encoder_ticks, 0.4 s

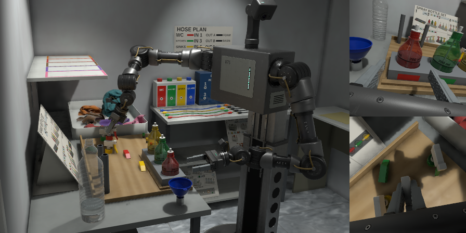R joints 95 47 -120 99 -68 -31 8, 571 -454 112, 35 -36 -86, -72 -69 -1, 14. L joints -5 24 -54 119 32 -19 5, 443 80 91, 90 -41 -14, -41 -91 -1, 88. Torso joints 800. Base. Camera 1287 1106 695, -56 -77 -29, -81 58 2
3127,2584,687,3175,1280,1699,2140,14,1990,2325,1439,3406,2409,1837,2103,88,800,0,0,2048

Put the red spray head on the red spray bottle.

3199,2561,676,3327,1183,1710,2277,0,1991,2326,1437,3401,2410,1842,2106,88,802,0,0,2048
